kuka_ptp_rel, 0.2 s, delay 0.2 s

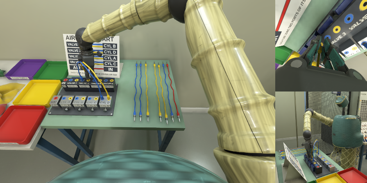R joints 116 -6 57 80 135 56 130, 705 304 935, -8 16 -98, -91 -42 0, 12. Torso joints 609. Camera 128 1 1454, 65 1 -76, 2 -100 0

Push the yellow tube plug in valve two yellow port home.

PTP_REL {A1 -0.11, A2 -0.03, A3 -0.03, A4 -0.15, A5 -0.02, A6 0.04, A7 -0.08}
GRIP(0.0)
